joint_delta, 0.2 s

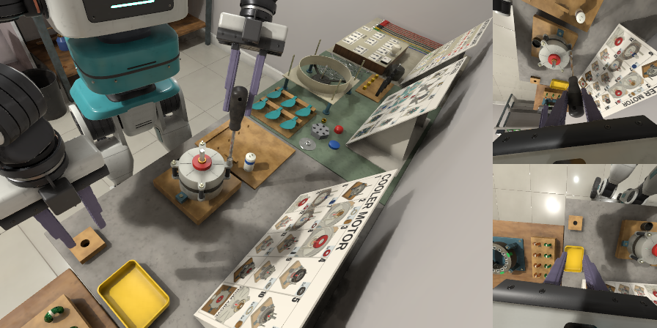R joints 103 47 -96 84 98 -94 30, 522 -287 200, 0 0 -100, -13 99 0, 39. L joints 115 46 -99 118 94 -56 28, 483 52 289, 41 -46 -78, 74 67 -1, 33. Torso joints 368. Base. Camera 815 -254 654, -43 48 -76, 62 77 13

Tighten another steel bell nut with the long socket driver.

R499500500500499501500500 L499505496497511510467467 T501 B500500500
